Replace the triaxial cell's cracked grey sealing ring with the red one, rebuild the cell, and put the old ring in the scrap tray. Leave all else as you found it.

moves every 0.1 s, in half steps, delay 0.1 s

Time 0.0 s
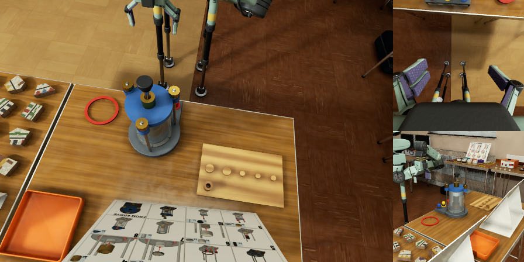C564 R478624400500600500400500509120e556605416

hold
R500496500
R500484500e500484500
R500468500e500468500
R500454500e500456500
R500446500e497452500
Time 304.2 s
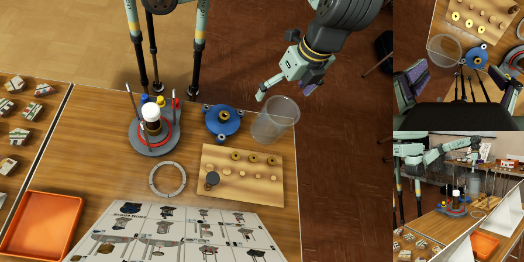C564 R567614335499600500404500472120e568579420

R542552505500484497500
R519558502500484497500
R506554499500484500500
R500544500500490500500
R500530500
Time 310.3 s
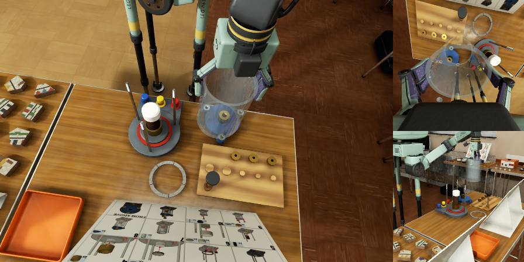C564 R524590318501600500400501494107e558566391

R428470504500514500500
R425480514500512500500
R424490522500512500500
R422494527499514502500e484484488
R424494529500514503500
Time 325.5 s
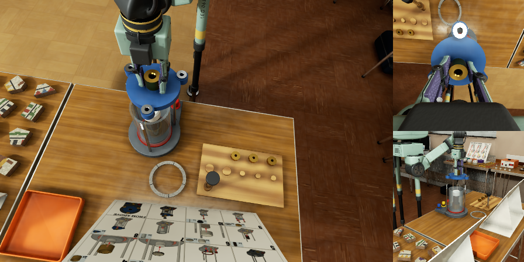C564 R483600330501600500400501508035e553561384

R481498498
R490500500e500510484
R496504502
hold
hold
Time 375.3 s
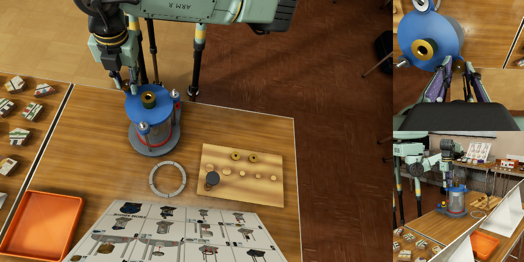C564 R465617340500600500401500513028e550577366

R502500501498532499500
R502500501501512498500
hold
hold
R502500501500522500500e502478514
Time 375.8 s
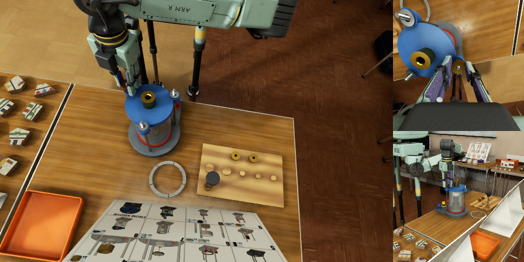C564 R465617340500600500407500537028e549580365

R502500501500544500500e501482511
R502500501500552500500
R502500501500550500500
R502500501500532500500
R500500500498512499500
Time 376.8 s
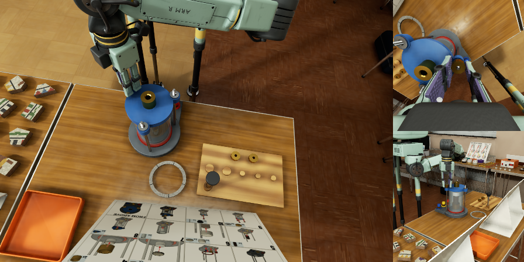C564 R466617340500600500428500570028e549581364

hold
hold
hold
R500500500500496500500
R500500500500478500500
R500500500500452500500e501468518
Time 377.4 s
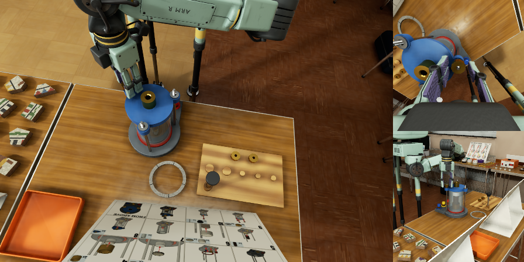C564 R466617340500600500428500570043e549581364

R500500500500424500500
R500500500500402500500
R500500500500392500500
R500500500500386500500e497466523
R500500500500388500500e501496506
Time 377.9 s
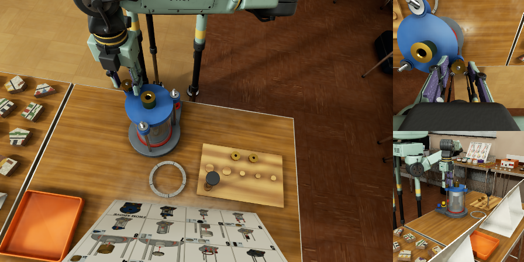C564 R466618340501600500400501506043e549569371

R500500500499388502500e502508497
R500498500499386502500e501502498
R500498500500388500500e500500500
R500500500500388500500e499498502
R500500500500388500500e500496503
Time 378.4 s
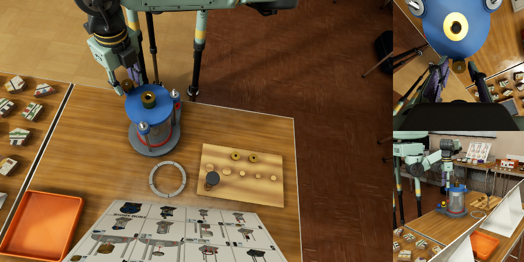C564 R465617340500600500435500424043e549568371

R500500500500388500500e500496503
R500500500500388500500e501504498
R500500500499386502500e502508497
R500500500499388502500e501504498
R500500500500388500500e500500500
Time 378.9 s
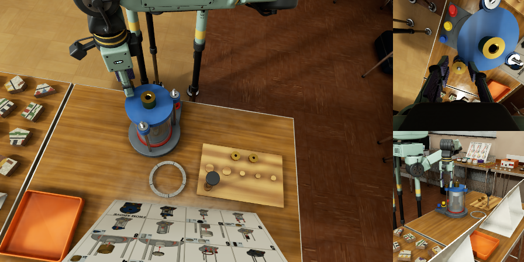C564 R465617340500600500540500408043e549568371

R500502500500390500500e499496502
R500500500500410500500e499498502
R502500501500436500500
R500500500500464500500
hold
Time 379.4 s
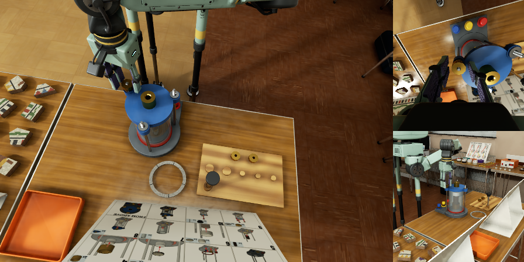C564 R466617340500600500595500469043e549567372

R500500500
R500500500500500500478
hold
R500500500
hold
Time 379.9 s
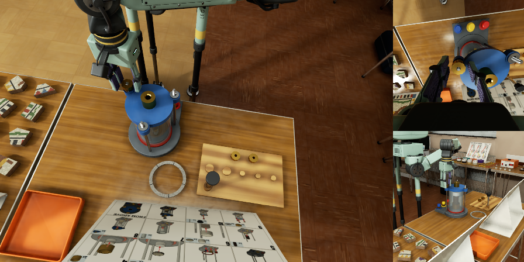C564 R466617340500600500597500475040e549566373

hold
hold
hold
hold
R500500500500500500490
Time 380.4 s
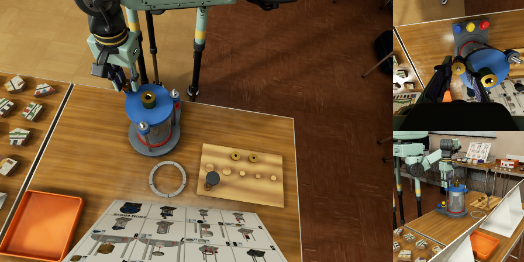C564 R466617340500600500597500475028e549566373

hold
hold
hold
hold
R500500500500526500500
R500500500500552500500
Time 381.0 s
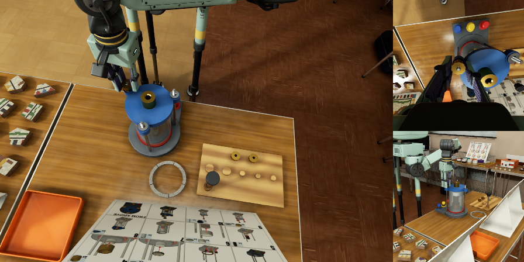C564 R466617340500600500596500474028e549566373

R500500500500558500500
R500500500500546500500
R500500500500528500500
hold
hold
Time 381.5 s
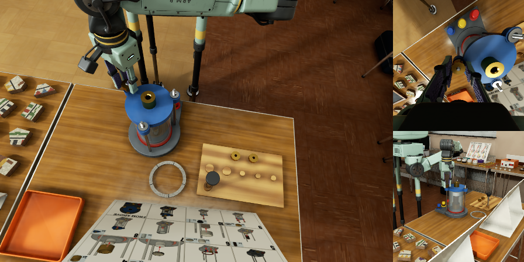C564 R466617340500600500579500439028e550573369

R500500500500526500500
R500500500500550500500
R500500500500554500500
R500500500500544500500e500498500
R500500500500528500500
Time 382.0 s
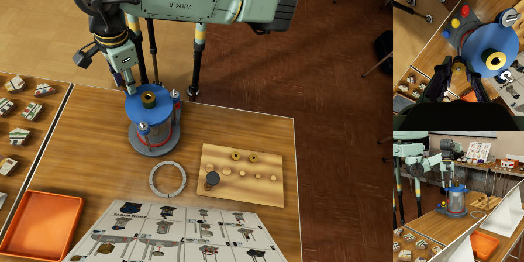C564 R466617340500600500557500418028e550577366

hold
hold
R499500502500526500500
R499500502500550500500e497518488
R499500502501556498500e498498499
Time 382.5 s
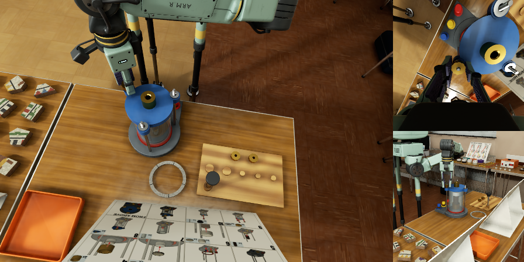C564 R466617340500600499539500408028e550577367

R499498502500546500500e499488507
R499498502500528500500
hold
hold
R498498503500526500500e499506494
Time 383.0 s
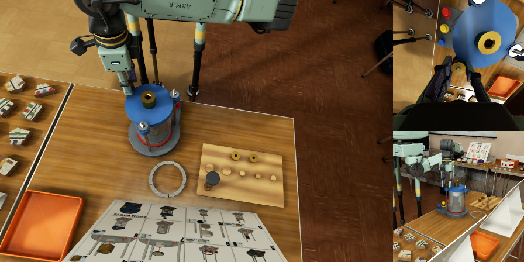C564 R466617340500600500513500401028e550577367

R499498502500550500500e499496502
R499498502500556500500e499496502
R499498502500546500500
R499498502500528500500
hold
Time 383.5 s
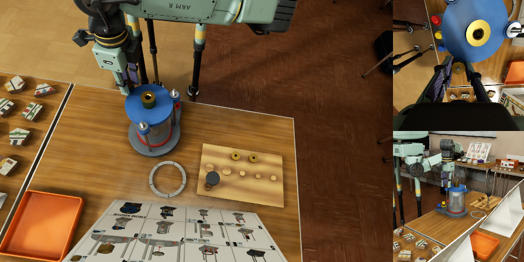C564 R466617340500600499476500403028e550577366

hold
R499498502500526500500e500482510
R498498503500552500500
R498498503500556500500e498508493
R499498502500546500500e498504496
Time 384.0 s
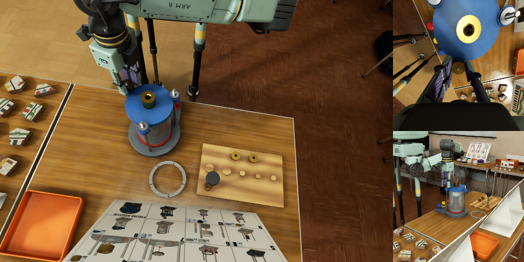C564 R466617340500600499453499412028e550577366

R500498503500528500500
hold
hold
hold
R499498502501522498500e499496502
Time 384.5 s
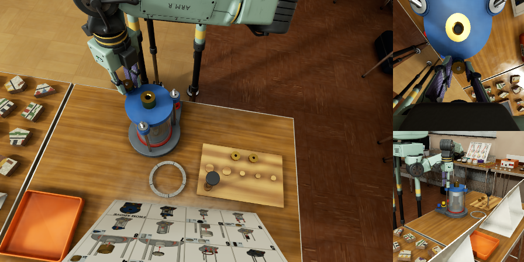C564 R465617340500600499439499421028e550578366

R499498502501542498500e499486507
R500498503502546501500
R500498503502538501500e501504496
R500498503501524498500
hold
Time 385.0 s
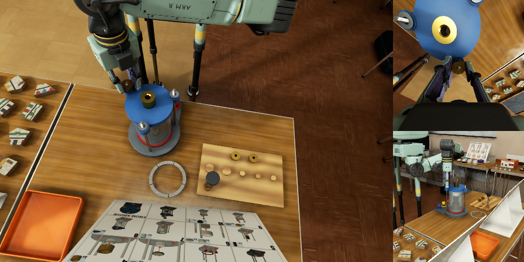C564 R465617340500600499418500443028e550578366

hold
R500498503500522500500e498504499
R500498503501542498500e499494504
R500498503501546498500e499496502
R500498503501540498500
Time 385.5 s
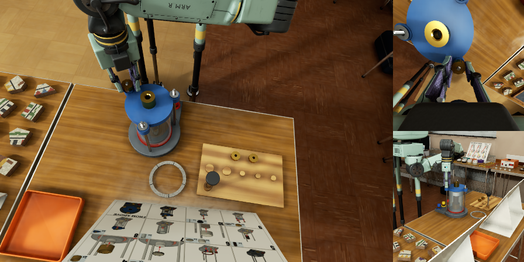C564 R465618340500600499408500461028e550577366

R500498503501524498500
hold
hold
R500498503501522498500e501482508
R500498503501542498500e501484508
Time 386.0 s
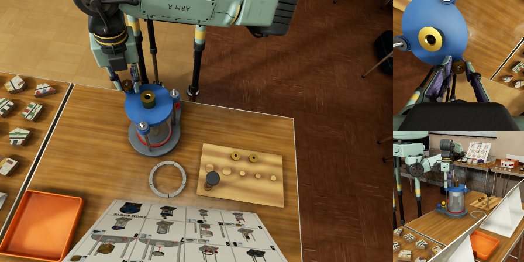C564 R465618340500600499403500476028e549579365

R500498503501548498500
R500498503501540498500e500500500
R500498503501524498500
hold
hold
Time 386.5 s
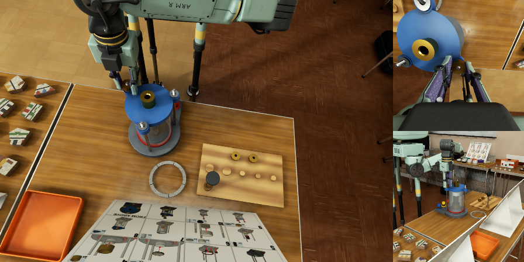C564 R465618340500600499400500507028e550577366

R500500503501486498500
R502500501500468500500
R502498501500448500500e501466521
R502498501500432500500
R500498503500424500500
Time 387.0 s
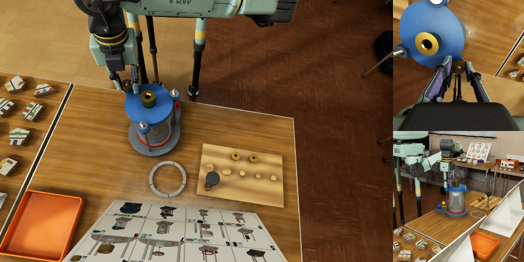C564 R465618340500600499402500482028e550574369

R502498501500422500500e498484509
R500498503502422501500
R502498501502426501500e499494504
R500498503500438500500e501506498
R502498501500452500500
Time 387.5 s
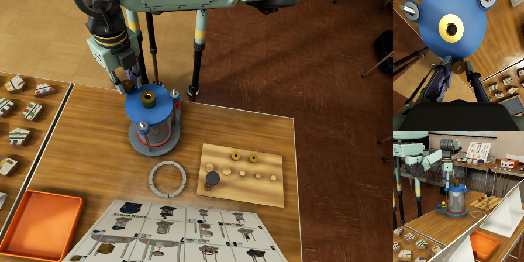C564 R465617340500600500433500425028e549567372

R500498503500474500500
hold
R502498501500496500500
hold
hold
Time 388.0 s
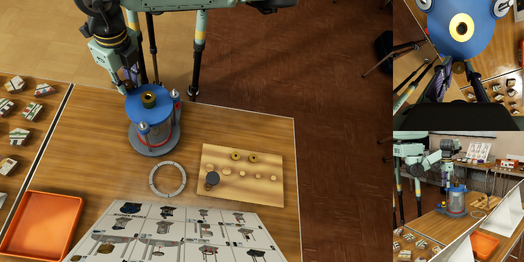C564 R465617340500600500446500416028e549568372

R500498503500498500516
hold
hold
hold
hold
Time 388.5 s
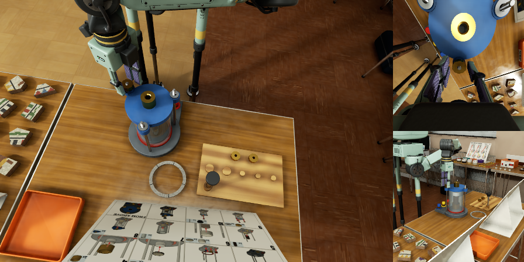C564 R465617340500600500446500416040e549567372

hold
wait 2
R500490500500494500500
R500478500500486500505
R500464500500482500500
R504456498500482500500e497492500
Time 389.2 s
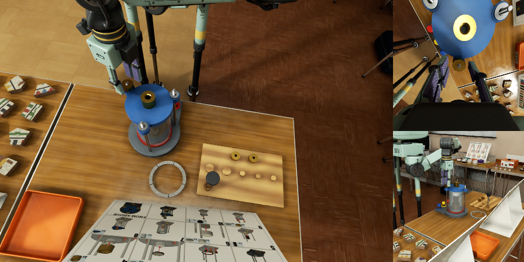C564 R465614340500600500452500412046e549566373

R515454494500484500500
R533462488500484500500
R556476481500482500500
R578492475500482500497
R593502469500482500507
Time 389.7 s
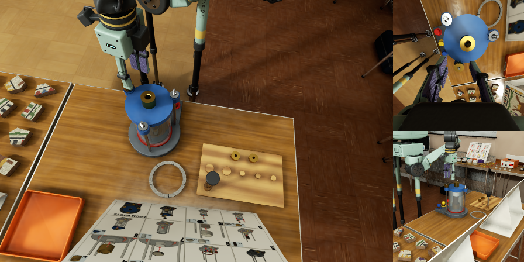C564 R474605337500600499466499406049e551565377

R597506467501482498500
R593504467501484498500
R590502467500484497500
R592502468498482499500
R592502468498482499500
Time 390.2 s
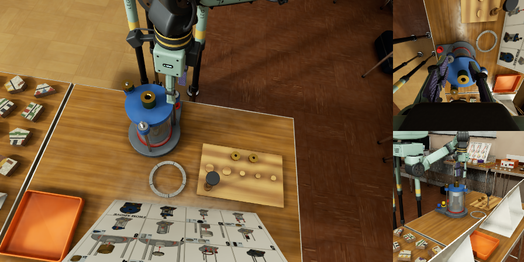C564 R498606329500600500481500402046e560572388

R593504467500482500500e510492539
R590506464500484497500e502476540
R590510467500484497500
R587520467498482499500
R580536469498482499500
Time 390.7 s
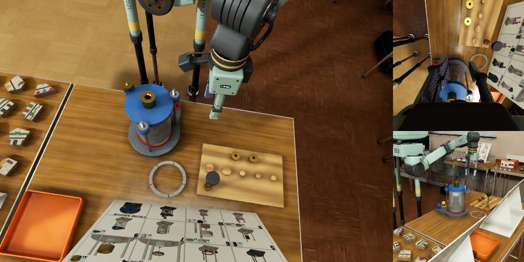C564 R522608320500600500497500400046e562572396

R578548473498482499500
R574554477498484499500
R574558477498484499500
R576560476498482499500
R576558476501482498500
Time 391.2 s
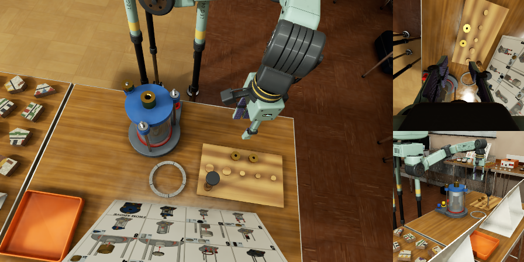C564 R542621314500600500512500401046e566580399

R571558478500484500500
R566562481498484499500
R551570487498482499500
R535578492498482499500
R517582495498482499500
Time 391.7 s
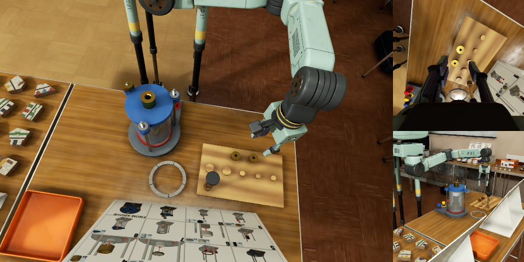C564 R559638309499600500528500404046e568588398

R504576498498484499500
R498564499498484499500
R498554499500484500500
R498538499500490500500
R498526499
